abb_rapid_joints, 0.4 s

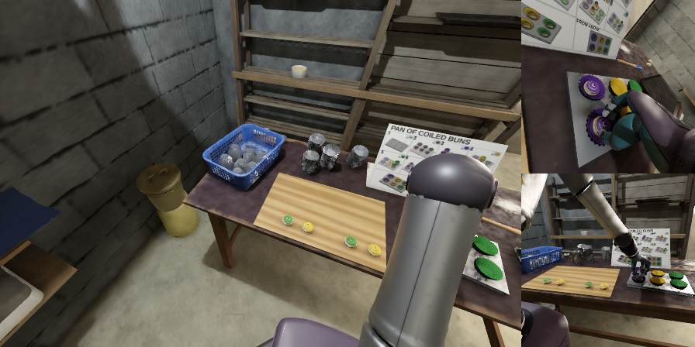R joints 2 47 -27 97 -8 8 43, 574 -250 48, 0 0 -100, 63 -78 0, 25, tips 15 27 124, 24 66 125, 6 68 125, -10 40 63, -22 39 57. Torso joints 705. Camera 19 183 743, 66 26 -70, 36 -93 0
MoveAbsJ [1.5,46.6,-27.3,97.3,-7.5,8.2,42.5], vmax, fine, tool0;
g_MoveTo 25.5;
Set_thumb [15.0,26.8,124.5];
Set_index [23.6,66.1,125.3];
Set_middle [5.9,68.4,125.1];
Set_ring [-9.7,40.1,63.0];
Set_little [-21.7,39.5,56.8];
Set_torso [704.7];

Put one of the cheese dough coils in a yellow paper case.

MoveAbsJ [1.6,45.5,-27.3,97.3,-7.7,9.0,42.2], vmax, fine, tool0;
g_MoveTo 37.6;
Set_thumb [14.9,20.4,124.5];
Set_index [23.6,73.3,125.3];
Set_middle [5.9,73.0,125.2];
Set_ring [-9.7,40.1,65.3];
Set_little [-21.8,39.5,58.6];
